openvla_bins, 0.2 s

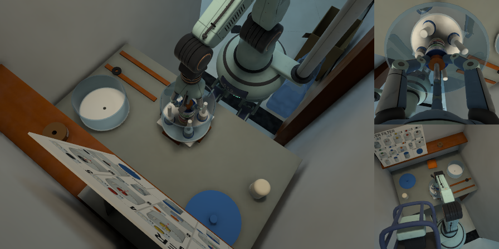R 3 -74 878, -5 41 91, -71 -66 26, 30, tips 0 -23 146, 21 10 146, -18 13 146. Base. Camera 916, 6 -41 -91

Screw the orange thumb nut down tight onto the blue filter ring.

128 128 128 129 123 116 63 128 124 127 131 130 128 124 130 128 128 128 128
